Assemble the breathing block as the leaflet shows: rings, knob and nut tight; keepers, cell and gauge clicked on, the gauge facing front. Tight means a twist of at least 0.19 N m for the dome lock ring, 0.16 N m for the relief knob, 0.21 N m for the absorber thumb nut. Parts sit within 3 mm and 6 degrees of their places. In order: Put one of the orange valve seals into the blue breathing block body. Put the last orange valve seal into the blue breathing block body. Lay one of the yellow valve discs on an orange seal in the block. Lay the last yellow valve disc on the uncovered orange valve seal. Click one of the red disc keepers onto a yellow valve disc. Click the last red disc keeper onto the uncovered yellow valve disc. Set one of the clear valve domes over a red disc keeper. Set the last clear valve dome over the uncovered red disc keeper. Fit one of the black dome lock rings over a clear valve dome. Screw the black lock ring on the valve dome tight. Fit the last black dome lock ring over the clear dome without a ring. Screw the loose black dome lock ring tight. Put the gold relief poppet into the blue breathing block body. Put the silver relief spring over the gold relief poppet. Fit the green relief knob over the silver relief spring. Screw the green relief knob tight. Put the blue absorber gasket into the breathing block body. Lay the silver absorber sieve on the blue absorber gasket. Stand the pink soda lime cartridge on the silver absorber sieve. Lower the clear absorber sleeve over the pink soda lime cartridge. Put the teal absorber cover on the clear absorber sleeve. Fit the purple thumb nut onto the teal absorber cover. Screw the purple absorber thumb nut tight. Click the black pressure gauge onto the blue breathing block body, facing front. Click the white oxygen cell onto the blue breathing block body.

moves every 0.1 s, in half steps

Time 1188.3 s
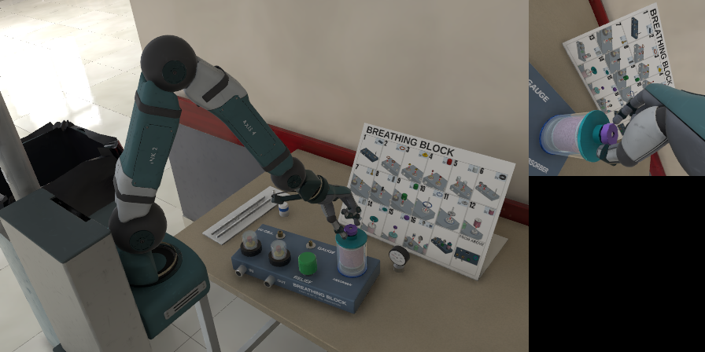C533 R531702500533590472565500576025t515520625i515575626m506544574e452579474

R500506500
hold
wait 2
R500500502t500504499i500496499
R502500502500498500500t501511498i501489498m500500498
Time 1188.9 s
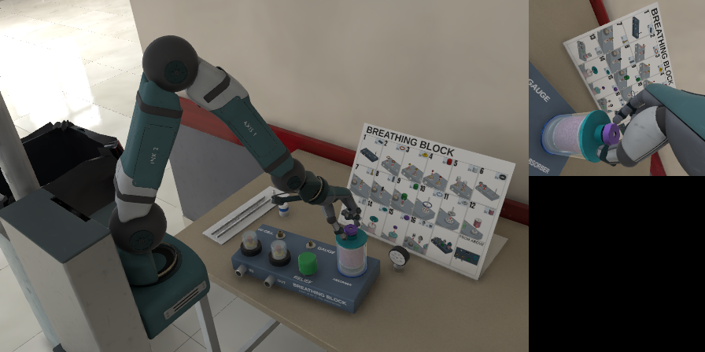C533 R531702500533590472565500576025t515519625i515575626m506544574e452579474

Rt500505500i500489500m500500501
Rt499499501i499497501m500500501
Rt500501500i500501500m500500501
R500500500500500500500t501514496i502490496m500500498
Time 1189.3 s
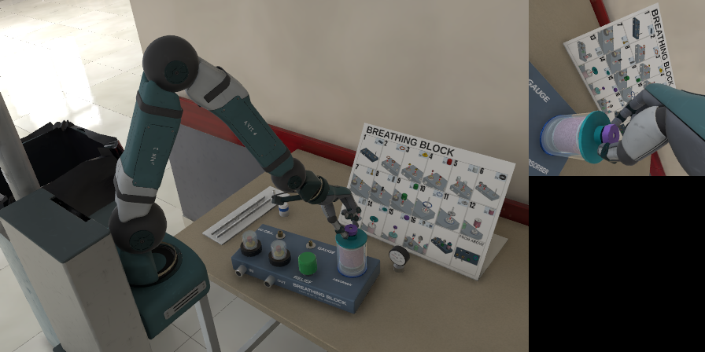C533 R531702501533590472564500577017t515523625i516567625m506544574e453579474

Rt502526492i503478492m500500497
Rt503531489i504473489m500500497
Rm500500497
Rt503531489i503473489m500500497
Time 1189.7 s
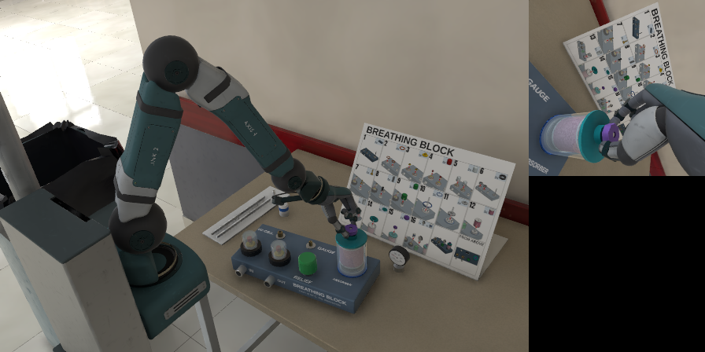C533 R531702500533590472564500577014t516525624i519565624m506544571e453579474

Rm500500497
Rm500500497
Ri491484493m500500497
Rt503524490i493493497m500500497
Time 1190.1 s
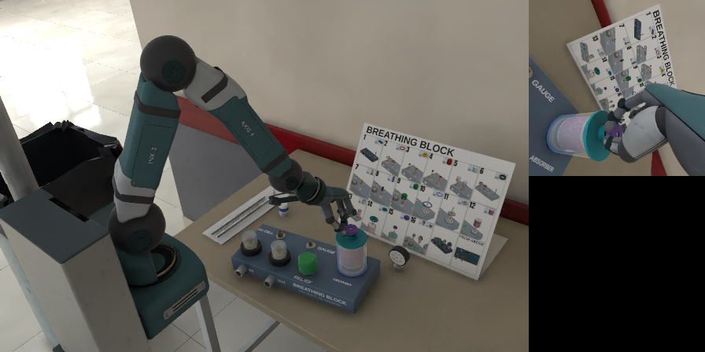C533 R529703500532590472564501577000t515537621i523549620m506544567e452579474

Ri495491496m500500497
R520494499502504498500t503519493i499488495m500500497
R517490497506508501500t499509497i499494498
R515490496507510505500t497505499i497500501m500501498
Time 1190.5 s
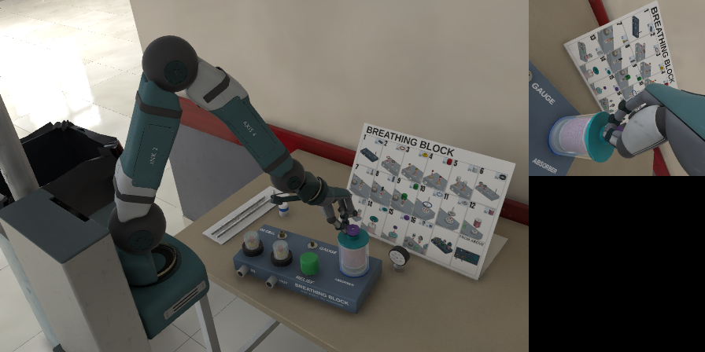C533 R530703500530591473566501575000t520543620i522547620m506544564e453579474

R512494500507510507500t495501500i494505502
R516490498508512503500t498499502i497503502
R515488494510512504500t498497502i498506503
R515488496510512504500t499496502i498507503m500500501
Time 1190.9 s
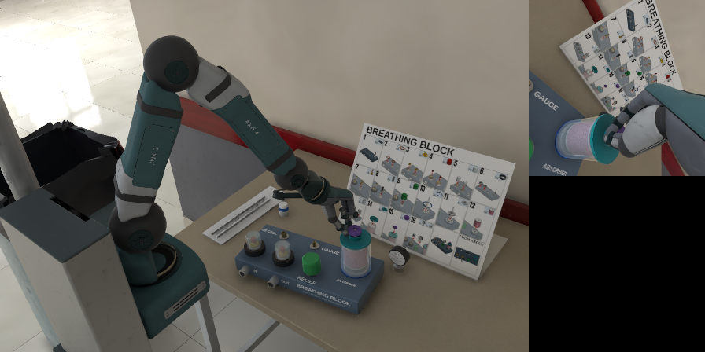C533 R530703500523594475572501569000t516539623i518548622m506545563e453580474

R514488498509512505500t499496501i498509503m500500503
R515488496510514504500t500494501i498513503m500499504
R515490496510514504500i497513503m500499505
R515490496510512504500t500494501i497516504m500498508
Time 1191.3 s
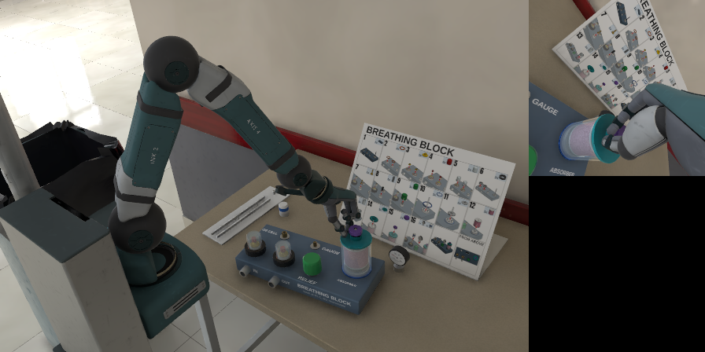C533 R530703500517596478577501564000t515534624i518549622m506544567e453580474

R514490498508512503500i497518505m500499507
R502502498498498500500i496521505m500500505
Ri495523504
Ri495524504m500501501
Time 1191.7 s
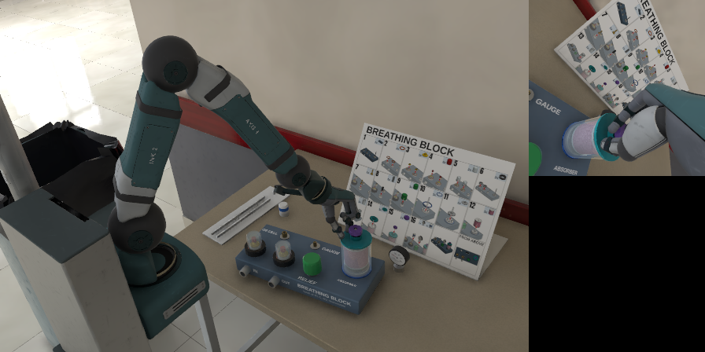C533 R528704500515596478578502563003t515530624i517555623m506543574e453579474

Ri495523503
R512500500i495525503
Ri494525503
Ri494526503
Ri494527503
Ri494528503
Ri494529503
